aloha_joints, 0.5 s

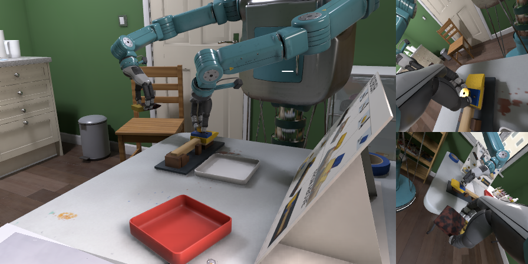R joints 71 58 -78 78 115 -62 -74, 504 -313 852, 0 0 -100, 17 98 0, 51, tips 15 13 124, 22 78 125, 3 79 125. L joints 78 1 -91 45 115 -68 -85, 494 -46 817, 0 -1 -100, 49 87 -1, 19, tips 16 -30 124, 21 -65 126, 4 -64 125. Torso joints 292. Base. Camera 1188 586 1098, -70 -65 -30, -68 73 -2
[1.363, 0.010, -1.583, 0.791, 2.005, -1.182, -1.486, 0.20, 0.016, -0.030, 0.124, 0.021, -0.065, 0.126, 0.004, -0.064, 0.125, 1.248, 1.014, -1.355, 1.357, 2.008, -1.083, -1.287, 0.53, 0.015, 0.013, 0.124, 0.022, 0.078, 0.125, 0.003, 0.079, 0.125, 0.292, 0.000, 0.000, 0.000]

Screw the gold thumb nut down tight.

[1.367, -0.134, -1.561, 0.519, 2.010, -1.365, -1.746, 0.05, 0.016, -0.040, 0.121, 0.020, -0.053, 0.122, 0.004, -0.062, 0.124, 1.248, 1.013, -1.355, 1.356, 2.008, -1.084, -1.287, 0.37, 0.018, 0.032, 0.121, 0.021, 0.066, 0.123, 0.004, 0.071, 0.123, 0.292, 0.000, 0.000, 0.000]
